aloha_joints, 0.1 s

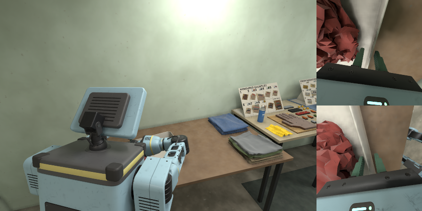R joints 99 11 -100 104 74 -80 -27, 383 24 77, 5 3 -100, -84 -53 -5, 30. L joints 98 6 -89 22 89 -82 -42, 658 197 77, -5 -4 -100, 84 53 -7, 30. Torso joints 464. Base. Camera -336 -401 906, 87 28 -40, 26 -96 -9
[1.713, 0.106, -1.549, 0.376, 1.548, -1.438, -0.740, 0.27, 1.724, 0.190, -1.742, 1.811, 1.298, -1.393, -0.472, 0.27, 0.464, 0.000, 0.000, 0.000]

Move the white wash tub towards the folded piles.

[1.712, 0.103, -1.549, 0.371, 1.548, -1.438, -0.742, 0.27, 1.724, 0.191, -1.742, 1.811, 1.298, -1.393, -0.471, 0.27, 0.464, 0.000, 0.000, 0.000]
